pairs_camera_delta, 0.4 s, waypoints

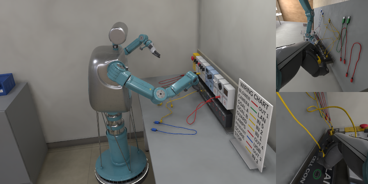R 461 -3 1862, 63 67 39, -10 -43 90, 2, tips 19 35 107, 19 57 108, 7 45 63. L 190 -304 2168, 74 58 35, -9 -43 90, 12, tips 17 -28 106, 17 -66 108, 6 -44 74. Base. Camera 921, -9 -89 -44

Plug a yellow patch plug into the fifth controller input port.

R: position x=+12 y=-2 z=-3 rotation rx=+0.5 ry=+0.4 rz=-0.2 grip=-1 thumb thumb_x=+1 thumb_y=+15 thumb_z=-8 index index_x=+2 index_y=-15 index_z=-9 middle middle_x=+0 middle_y=+0 middle_z=-1 | L: position x=+0 y=+1 z=+0 rotation rx=+0.0 ry=+0.0 rz=+0.6 grip=+1 thumb thumb_x=+0 thumb_y=+0 thumb_z=+0 index index_x=+0 index_y=+0 index_z=+0 middle middle_x=+0 middle_y=+0 middle_z=+0 | base forward=+0 left=-1 turn_left=+0.0
